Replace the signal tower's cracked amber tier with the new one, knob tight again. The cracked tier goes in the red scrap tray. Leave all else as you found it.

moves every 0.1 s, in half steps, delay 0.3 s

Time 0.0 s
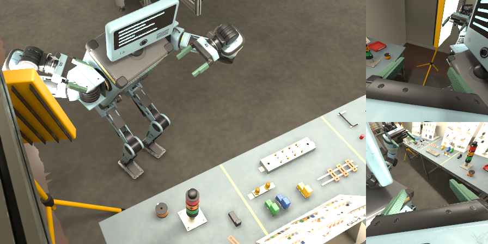C554 R402750487587550498498500400110e304777508 L496752507421534449446502584110e545798578

hold
R500496500 L500496500
R499488502e499496483 L499488502e499488502
R498478501e498490472 L498476501e497474503
R498468501e498478472 L498466499e496464505
R500460500e499468475 L500458500e495456503
R500450500e501460475 L499450502e493450502
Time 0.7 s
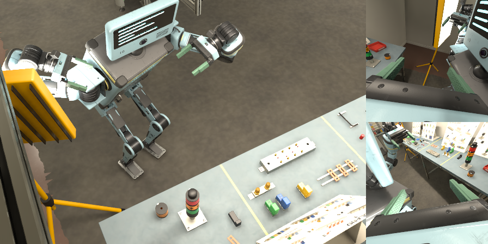C554 R402748488587549498498500400110e304776507 L495750508421534449446502584110e545796578

R499448502e502458480 L499448502498500499500e493448502
R500458500498500499500e500464485 L500458500e495456503
R500462500e500468487 L500462500e495460503
R499464502e499468489 L500462500e495460503
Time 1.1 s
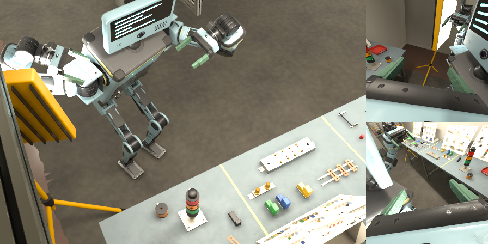C554 R402738488587549498498500400110e304769501 L495739508421534449446502584110e544787579

R499464502e498468491 L498464499501500498500e495460503
R500468500e498470493 L498468499e495464503
R498470499501500498500e496472493 L499470502e494468505
R498462501e497464491 L499460502e494460505
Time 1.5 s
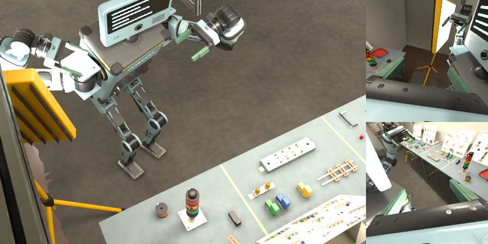C554 R402729488587549498498499400110e304761498 L495730508421534448446503584110e542777579

R499458502e497458491 L499456502e494454506
R500458500e497458491 L498458501e493454508
R500458500e497458491 L499458502e491454508
R498458501e496458493 L500458500498500499500e489454507
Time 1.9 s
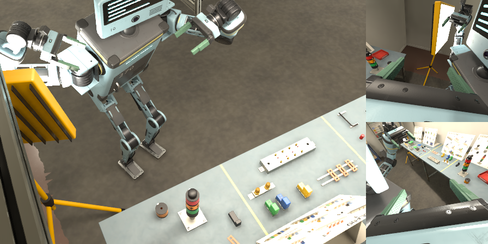C554 R401721488587548498498499400110e303754496 L495722508422534448446503584110e541768580

R499460502e494458494 L498460499e489454509
R500458500e494456492 L498458499e487452509
R500460500e494456492 L500458500e486452511
R500462500e494458492 L500464500e484454512
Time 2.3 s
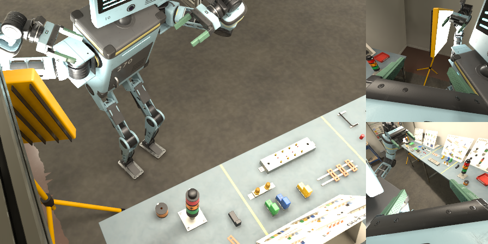C554 R401712488587548498498500400110e303744494 L494713509422534448446504584110e539758582

R501464498e493458489 L502466501e482456511
R503470497e492458491 L503472497502500501500e479458513
R506480495501500502500e492464491 L504484495e479466515
R506492494e498478487 L506498494501500502500e487484509
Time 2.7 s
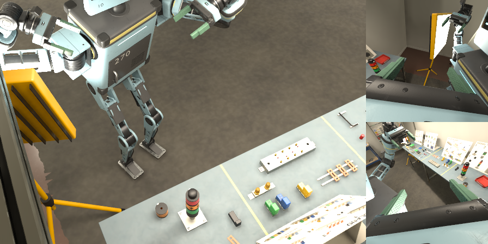C554 R401703488588548498498499400110e302735493 L494704509422534448446504584110e536747584

R506500495e503494489 L508504494e496500501
R503502497 L506506495502498501500
R500498500500500500500
hold
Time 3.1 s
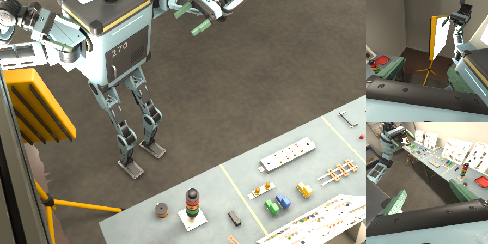C554 R402699487587549498498500400110e300727490 L495701508421534449446502584110e532740586

hold
B501501499
B505503498
B512507495
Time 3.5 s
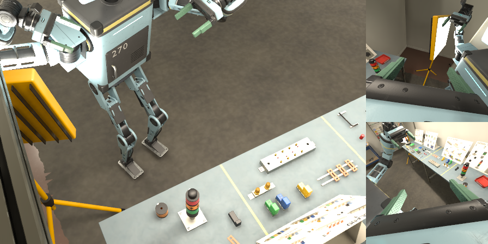C554 R403700487587550498498500400110e301727489 L496702507422534448446502584110e532741586

B519511492
R506498500 L506500500 B526516489
B532519486
B537522484
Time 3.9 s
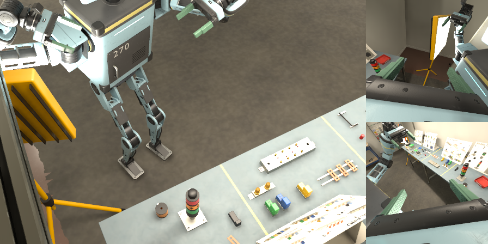C554 R405699487587549497497500400110e303727490 L498701506421534449446502584110e535741585

B542525482
B547528480
B551530478
B554531476
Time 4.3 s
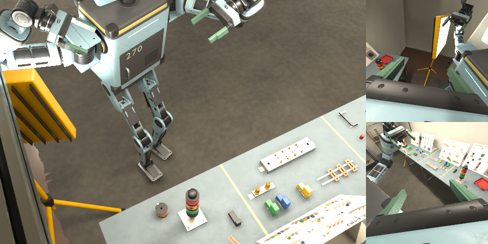C554 R418699484587550493492500400110e315727491 L512701499419534453450502587110e551741577

B557533475
B558534475
B560535474
B560535474
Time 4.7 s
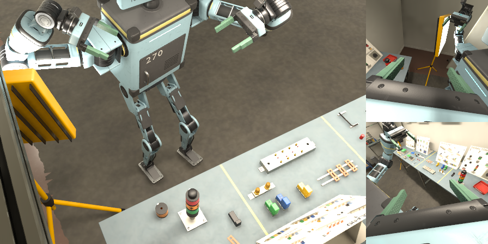C554 R438699478586550487485500401110e334727492 L533701486416534458456502590110e576741562

B560535474
B558534475
B557533475
B554531476
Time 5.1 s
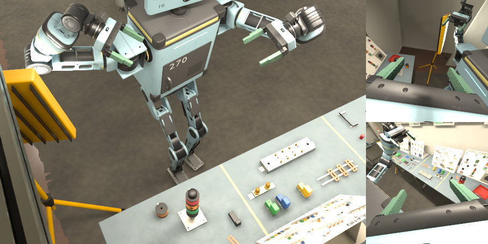C554 R460699469585550481477500403110e358727492 L555701470413534465464502593110e604741542

B551529478
B547527480
B543525481
B537522483
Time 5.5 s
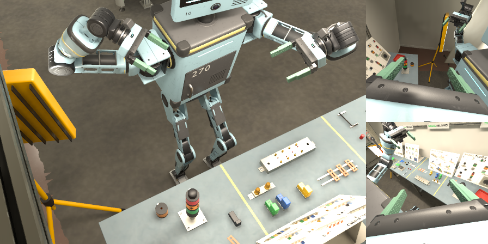C554 R480699459583550474470500405110e380727490 L575701453410534472471502596110e629741521

R498500501 B531519486
B525516489
B519512492
B512507495
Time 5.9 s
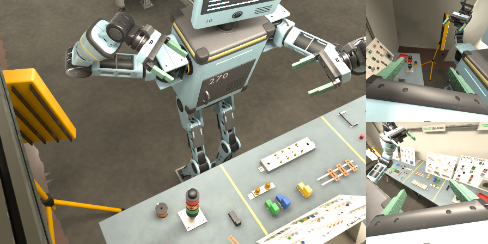C554 R494699451581550470465500406110e397727487 L588702439409534477476502597110e647741503

B506503498
hold
hold
hold
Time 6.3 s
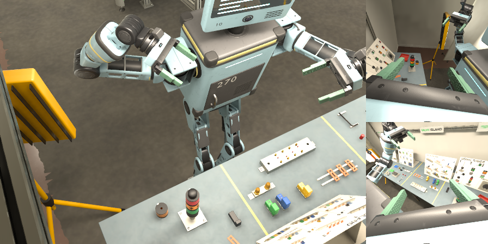C554 R500699447581550468463500407110e404727486 L594702434408534479479502598110e655741495

hold
hold
hold
hold
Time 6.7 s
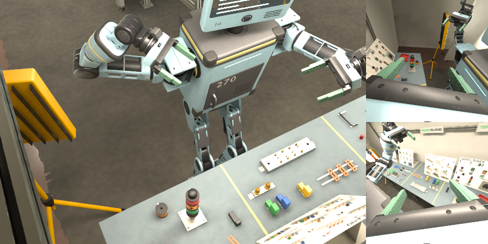C554 R499699448581550468463500407110e405727486 L593701434408534479478502598110e655741495

hold
hold
R499502496502502499500
R495504488507504498500
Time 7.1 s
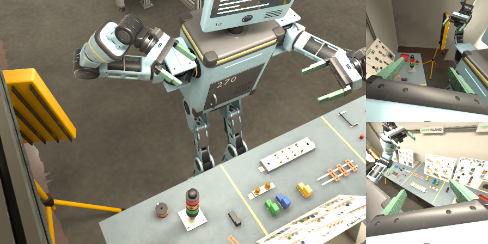C554 R499699448581550468463500407110e405727486 L593701434408534479478502598110e655741495

R493506481512504495500e500508485
R490508476516506494500e501514477
R490510470519510493500e501516477
R490516464523512492500e501518477
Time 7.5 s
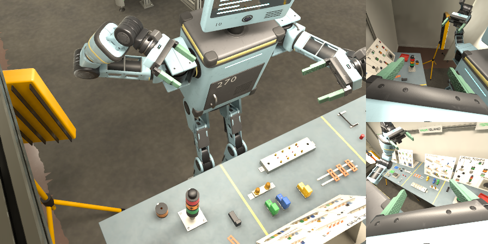C554 R498700446581550468461504408110e405727486 L593701434408534479478502598110e655741495

R490520457527512494500e502518473
R492524452531512493500e504518468
R493530448534514491500e507522464
R494536444537516495500e507522462
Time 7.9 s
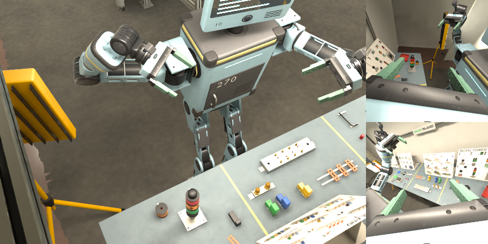C554 R496703439581550470455521413110e405731481 L593701434408534479478502598110e655741495

R499544441540518498500e511518457
R503548440542520498500e514518452
R507554442544520501500e514522452
R514560441545520503500e519516449
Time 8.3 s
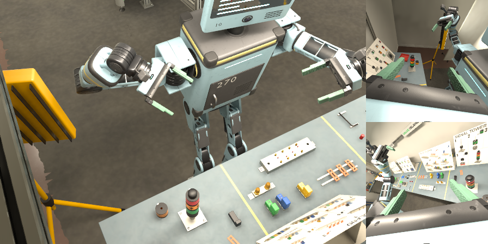C554 R495710427581553475448546428110e406735473 L593701434408534479478502598110e655741495

R517566443544522505500e521512450
R521570444545524510500e526512449
R524572449544524513500
R525576453543524517500
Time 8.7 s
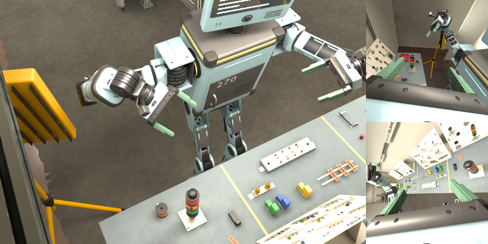C554 R497722414578561483439566456110e409739462 L593701434408534479478502598110e655741495

R525576458540526520500e532504449
R525578459537528524500e533496454
R521574465534528525500e531486459
R518574468529528528500e532486462
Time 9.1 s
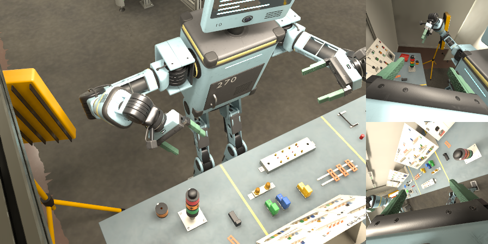C554 R502739403568573492427567492110e416742450 L593701434408534479478502598110e655741495

R513570471526530531500e534486462
R508564475522530532500e533482468
R503560476518530531500e535484469
R499554477514528529500e531484474
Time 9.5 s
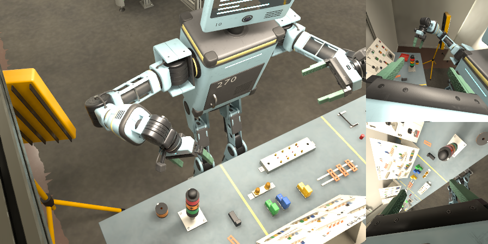C554 R507755395551586499417550524110e423740441 L593701434408534479478502598110e655741495

R494550479510528530500e527482479
R491540481508526530500e527480481
R489532482505524526500e524482484
R486530483501522523500e521482487
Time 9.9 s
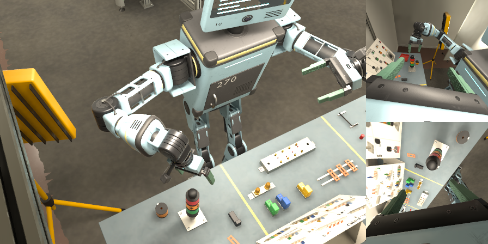C554 R507768390530595502416525548110e430736434 L593701434408534479478502598110e655741495

R486520485500520521500
R485516487501516519500
R488514490500514515500
R492510493499510510500e509488497
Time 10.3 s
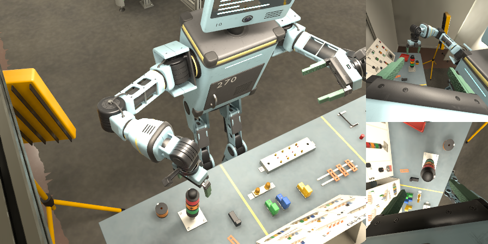C554 R504775386511599501423508564110e436732430 L593701434408534479478502598110e655741495

R493506496498506508500
hold
hold
R501500498
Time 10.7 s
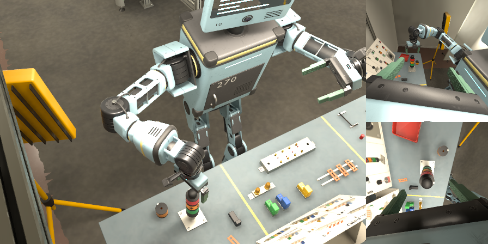C554 R502777384501600500429501571110e439730429 L593701434408534479478502598110e655741495

hold
R500500500 L500500500
hold
hold
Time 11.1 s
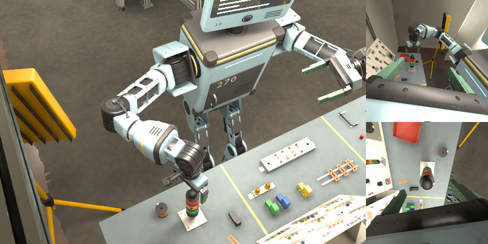C554 R501777383500600500430500571110e439730429 L593701434408534479478502598110e655741495

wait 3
R503506503502500501476
R507514504502500501460
R507526504500500500461
R505532504500500500463
R503538503
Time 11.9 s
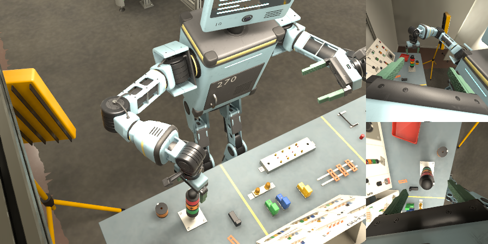C554 R502778384500600500430500571094e439730429 L593701434408534479478502598110e655741495

R502538501
R500524500
hold
R500500500
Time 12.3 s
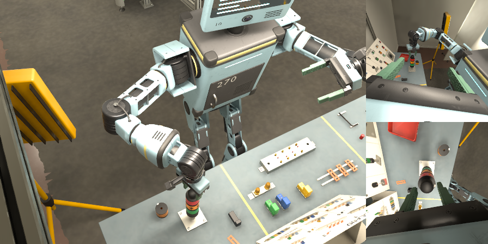C554 R503786385500600501430499571050e439732428 L593701434408534479478502598110e655741495

R500500500500500500460
R500500500500500500460
R500500500500500500460
R500500500500500500490
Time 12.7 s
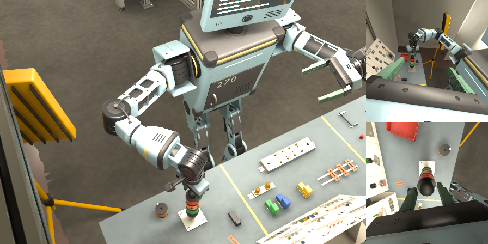C554 R503788385500600501430500571049e439733428 L593701434408534479478502598110e655741495

R500500500500500500490
R500500500500500500490
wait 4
R500500500500456500500
R500500500500412500500
R500500500500398500500e500498500
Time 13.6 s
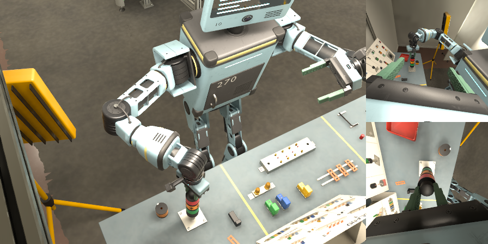C554 R503788385500600500430500571032e439733428 L593701434408534479478502598110e655741495

R500500500500398500500
R500500500498396499500
R500500500500396500500
R500500500500394500500e500500500
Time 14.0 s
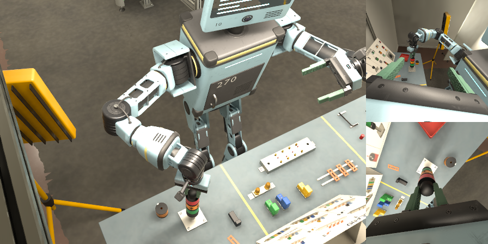C554 R503788385500600500401500517032e439733428 L593701434408534479478502598110e655741495

R500500500500396500500
R500500500501396498500
R500500500501396498500
R500500500501396498500e500500500
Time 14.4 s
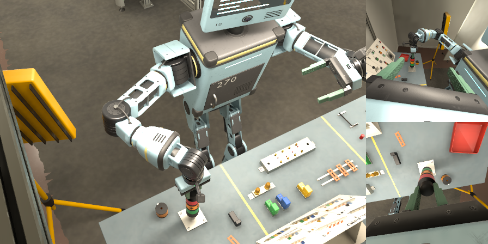C554 R503788385499600500419500442032e439734428 L593701434408534479478502598110e655741495

R500500500501396498500
R500500500500394500500
R500500500500394500500e500500500
R500500500500396500500
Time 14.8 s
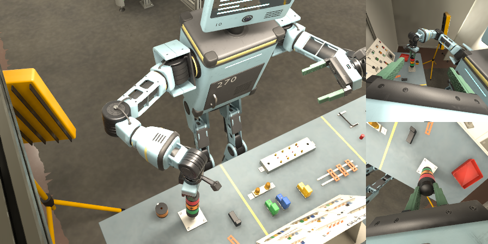C554 R503788384500600500485500401032e439734428 L593701434408534479478502598110e655741495

R500500500500396500500
R500500500500396500500
R500500500500396500500e500498500
R500500500500396500500
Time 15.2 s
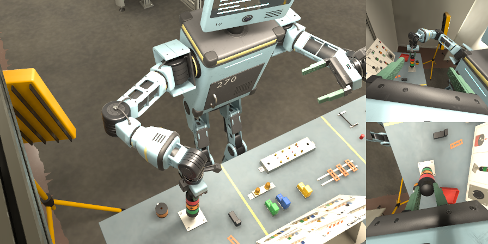C554 R503788384500600500560500420032e439735428 L593701434408534479478502598110e655741495

R500500500500396500500
R500500500500396500500
R500500500500396500500e500498500
R500500500500396500500
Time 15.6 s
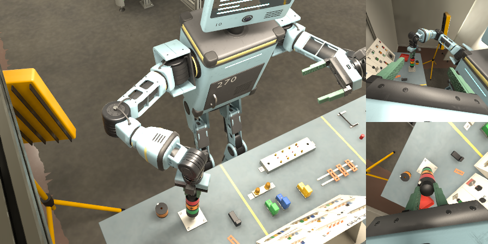C554 R503788384500600500599500487032e439735428 L593701434408534479478502598110e655741495

R500500500500404500500
R500500500500438500500
hold
hold
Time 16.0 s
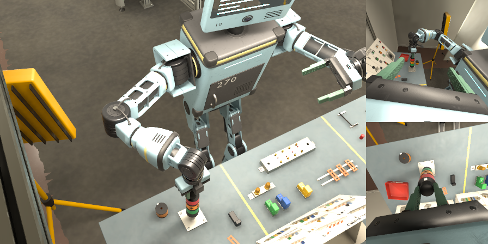C554 R503788384500600500579500561032e439736427 L593701434408534479478502598110e655741495

R500500500500500500500
R500500500500500500514
R500500500500500500512
hold
hold
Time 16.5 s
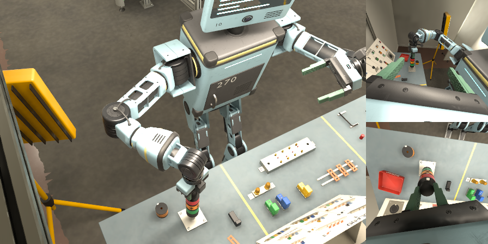C554 R503788384500600500567500574032e439736427 L593701434408534479478502598110e655741495

R500500500500508500500
R500500500500546500500
R500500500500586500500e499492502
R500500500500606500500
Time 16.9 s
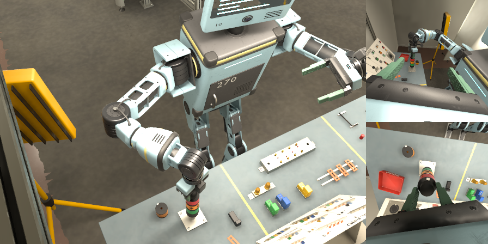C554 R503788384500600500567500574044e439736427 L593701434408534479478502598110e655741495

R500498500500608500500
R500502500500608500500
R500500500500608500500
R500500500500610500500e499492502
